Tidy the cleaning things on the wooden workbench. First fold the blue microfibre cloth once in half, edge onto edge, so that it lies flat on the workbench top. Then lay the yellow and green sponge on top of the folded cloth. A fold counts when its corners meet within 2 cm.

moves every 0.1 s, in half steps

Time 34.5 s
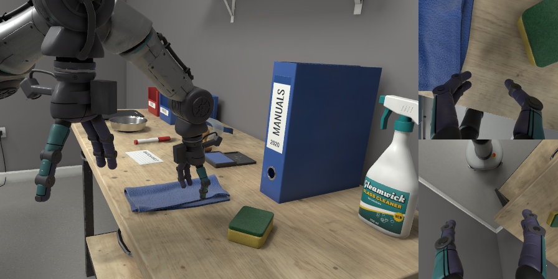C515 R465533332500600500532500595083t500450596i508549597m492549597e420472304 L495565401508598516559508420044t500528596i508473597m492473597e455488370

L583496474501466488500t500505500i500495500m500496500
L583496474499466487500t500502500i500498500m500499500
L578496477500468485500t500505500i500495500m500496500
L572496479501470488500t500507500i500493500m500493500
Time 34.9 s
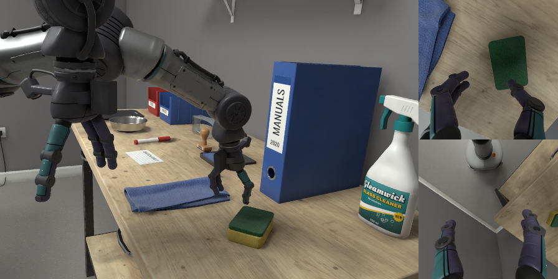C515 R465533332500600500532500595083t500450596i508549597m492549597e420472304 L514564395514597519579501439052t500532596i508469597m492469597e459500370

L554496483501478490500t500510500i500490500m500490500
L534498488500486494500t500511500i500489500m500489500
L516498494t500511500i500489500m500489500
L504498499501498498500
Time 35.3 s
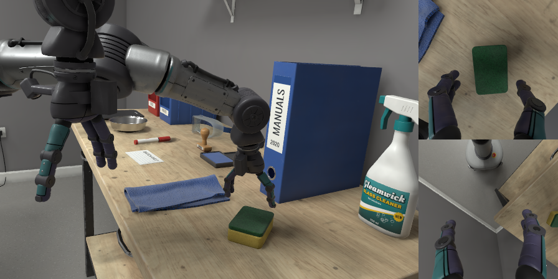C515 R465533332500600500532500595083t500450596i508549597m492549597e420472304 L521564393515597521584499446078t500545596i508455597m492456597e462506374

hold
hold
L504512499
L508526500501498498500m500499500
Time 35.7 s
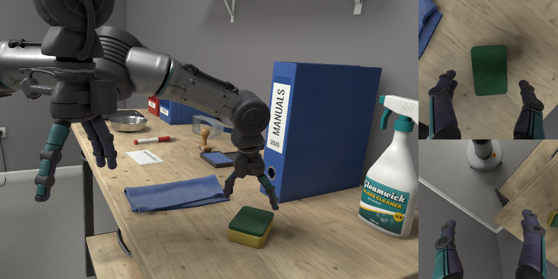C515 R465533332500600500532500595083t500450596i508549597m492549597e420472304 L521565393516596521584498446083t500548596i508453597m492454597e462507374

L508538500502498499500
L508546500
L504546499
L502540501m500501500
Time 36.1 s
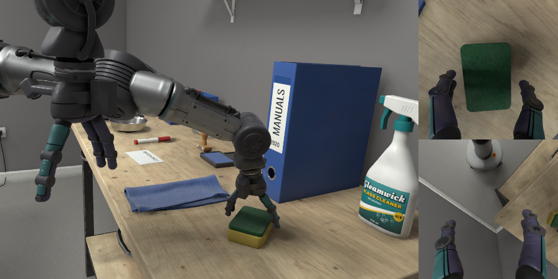C515 R465533332500600500532500595083t500450596i508549597m492549597e420472304 L523575393516596522585498447083t500548596i508453597m492453597e463515377

L500530500
L500520500
hold
hold
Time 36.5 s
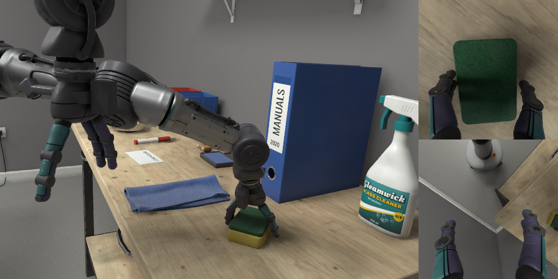C515 R465533332500600500532500595083t500450596i508549597m492549597e420472304 L523578393516596522585498447083t500548596i508453597m492454597e464519379

L498500499
Lt500497500i500503500m500503500
Lt500497501i500503501m500503501
Lt500491502i500507502m500507502
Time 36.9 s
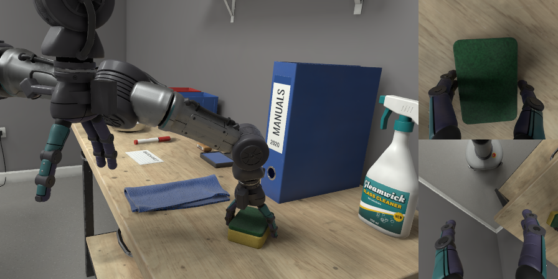C515 R465533332500600500532500595083t500450596i508549597m492549597e420472304 L523579393516596522585498447079t500546597i508455597m492456597e464519379

Lt500499500i500501500m500501500
Lt500498500i500502500m500502500
Lt500504499i500498499m500497499
Lt500499499i500501499m500501499
Lt500498500i500501500m500501500
Lt500500499i500500499m500499499
Lt500500499m500499500
Lt500495500i500504500m500503500
Lt500499500i500501500m500501500
Lt500497500i500504500m500504500
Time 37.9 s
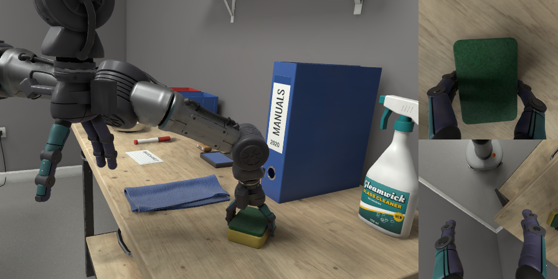C515 R465533332500600500532500595083t500450596i508549597m492549597e420472304 L523579393516596522585498447069t500540597i508460597m492460597e464519379

Lt500497500i500503500
Lt500491501i500508501m500507501
Lt500500499i500501500m500501500
Lt500498500i500504500m500502500
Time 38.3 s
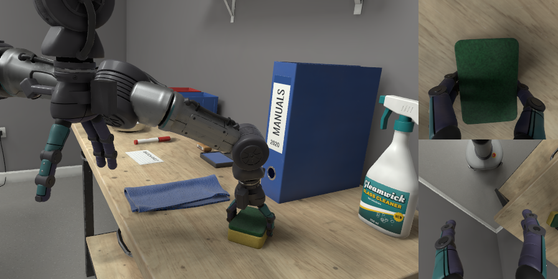C515 R465533332500600500532500595083t500450596i508549597m492549597e420472304 L523579393516596522585498447063t500537596i508463597m492463598e464519379

Lt500493500i500508500m500506500
Lt500485500i500513500m500511500
Lt500489500i500510500m500509500
Lt500487499i500512499m500510499
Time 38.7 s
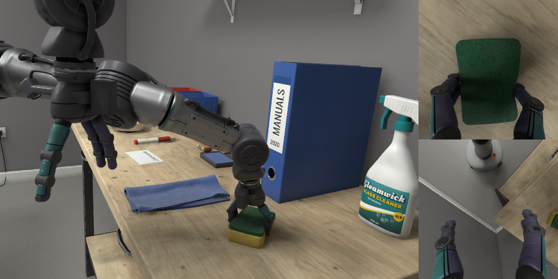C515 R465533332500600500532500595083t500450596i508549597m492549597e420472304 L523579393516596522585498447051t500531597i508468597m492469597e464519379

Lt500491499i500509499m500507499
Lt500488498i500511499m500509499
Li500511499m500509499
Lt500487498i500513499m500511499
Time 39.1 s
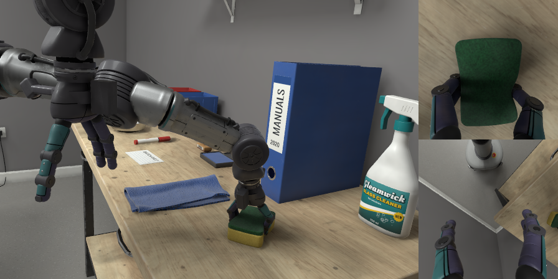C515 R465533332500600500532500595083t500450596i508549597m492549597e420472304 L523579393516596522585498447044t500527596i508472596m492473597e464519379

Lm500511499
Lt500491499i500510499m500508499
Lt500494499i500508499m500506499
L499494502t500496500i500507500m500504500
L497482505t500497500i500506500m500503500
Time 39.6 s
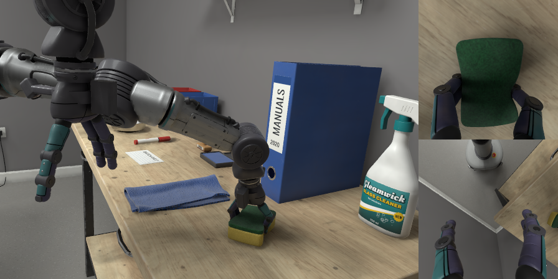C515 R465533332500600500532500595083t500450596i508549597m492549597e420472304 L523578394516596522585498447042t500527596i508474597m492475597e464518379

L489468512t500497500i500505500
L479458517500504500500m500503500
L468458529500512500500t500496500i500505500
L456468542500522500500m500503500e488436482
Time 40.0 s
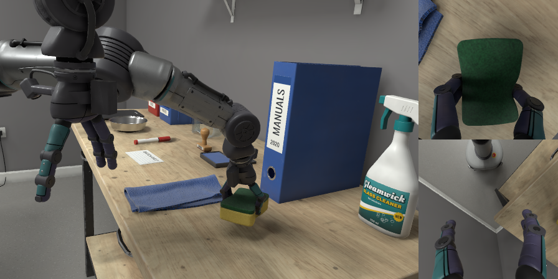C515 R465533332500600500532500595083t500450596i508549597m492549597e420472304 L517570399517596521581498442045t500529596i508473597m492473597e462508374

L447482552500530500500t500496500
L442490557501534498500i500505499m500503499
L437496560502538501500
L435498559502538501500
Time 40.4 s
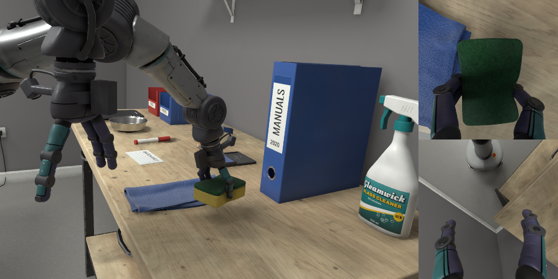C515 R465533332500600500532500595083t500450596i508549597m492549597e420472304 L505568411523596516564498423047t500530596i508472597m492472597e460493378

L437498560502538501500
L437496560499538502500
L437496558499538502500
L442498555500536500500
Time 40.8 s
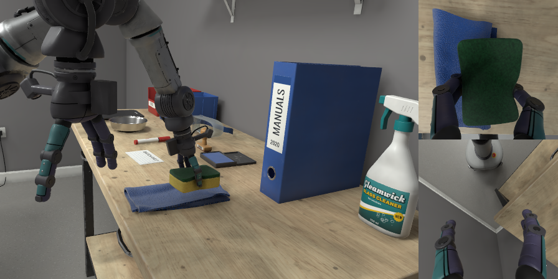C515 R465533332500600500532500595083t500450596i508549597m492549597e420472304 L493567422526596510544498410047t500531596i508472597m492472597e456481398

L451498545502532501500
L465500530502522501500
L481500518500512500500
hold
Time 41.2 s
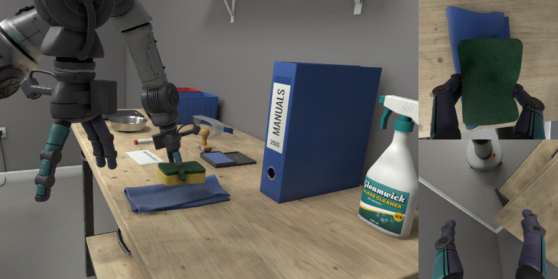C515 R465533332500600500532500595083t500450596i508549597m492549597e420472304 L485567429527596506528498404047t500531596i508472597m492472597e451477413

L498498501
hold
hold
hold
L500514500
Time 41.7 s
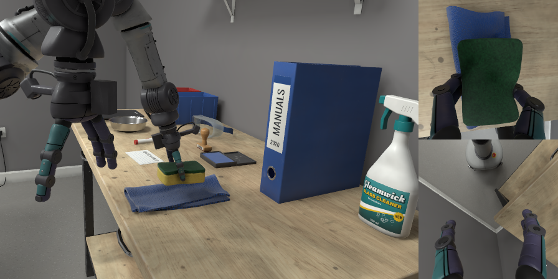C515 R465533332500600500532500595083t500450596i508549597m492549597e420472304 L485568429527596506528498404047t500531596i508472597m492472597e450477413

L500528500t500495500i500505500
L500536500t500496500i500504500m500502500
L499536502t500499500i500501500m500499500
L500526500t500504500i500495500m500494500
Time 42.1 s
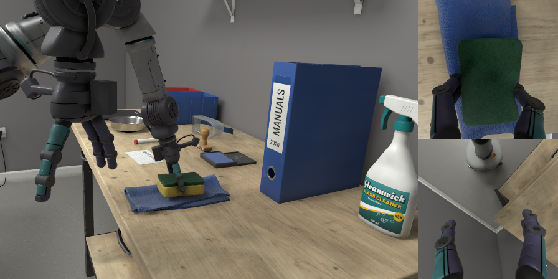C515 R465533332500600500532500595083t500450596i508549597m492549597e420472304 L485575429527596506528498404051t500532596i508470597m492470597e452483417

L500514500t500501500i500498500m500498500
Lt500502500i500496500m500496500
L498502499t500505500i500494500m500493500
Lt500507499i500492499m500491499
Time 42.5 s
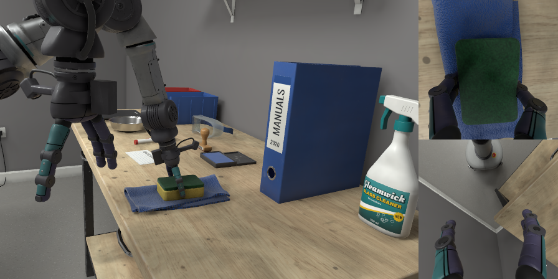C515 R465533332500600500532500595083t500450596i508549597m492549597e420472304 L485576429527596506528498404064t500538596i508462597m492463597e453484419

Lt500506499i500493499
L500498500t500503500i500498500m500498500
Lt500500501i500501500m500501500
hold
Lt500500501i500500501m500500501
Lt500504500i500496500m500496500
hold
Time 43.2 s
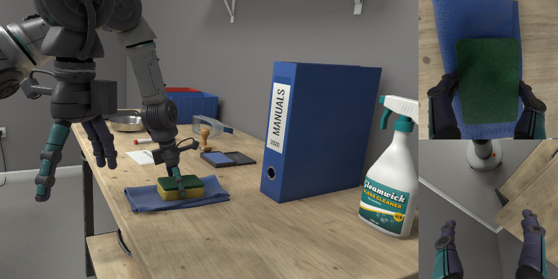C515 R465533332500600500532500595083t500450596i508549597m492549597e420472304 L485576429527596506528498404075t500544596i508457597m492458597e453484419

Lm500497500
hold
hold
Li500499500
Lt500504500i500496500m500496500
Li500495500m500495500
hold
Lm500499500
Lt500501500
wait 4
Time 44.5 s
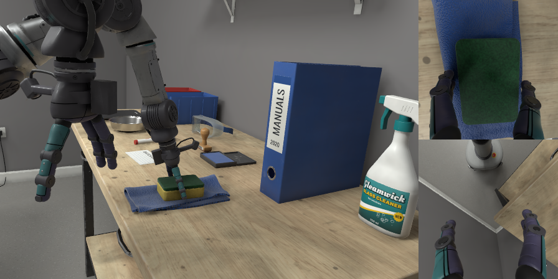C515 R465533332500600500532500595083t500450596i508549597m492549597e420472304 L485576429527596506528498404083t500550596i508451597m492451597e453484419

L500490500
L500478500
L496460499
L494442498
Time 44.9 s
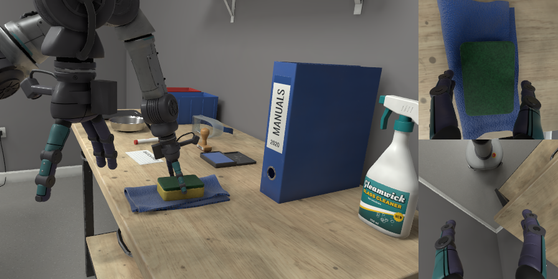C515 R465533332500600500532500595083t500450596i508549597m492549597e420472304 L485572429527596506528498404083t500550596i508451597m492451597e451480416

L491424496
L487412493
L486408492
L483414494
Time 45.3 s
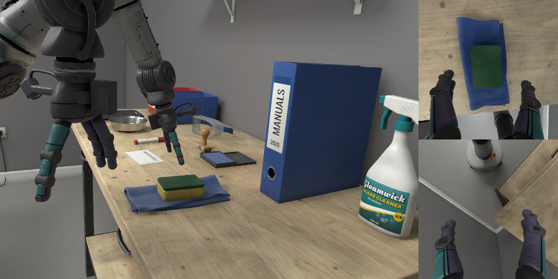C515 R465533332500600500532500595083t500450596i508549597m492549597e420472304 L483554428527596506528498404083t500550596i508451597m492451597e444468405

L487434495
L490456497
L494480498
L498494499
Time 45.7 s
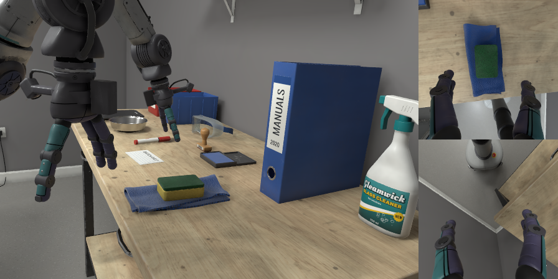C515 R465533332500600500532500595083t500450596i508549597m492549597e420472304 L481544427527596506528498404083t500550596i508451597m492451597e439464398

hold
hold
hold
hold
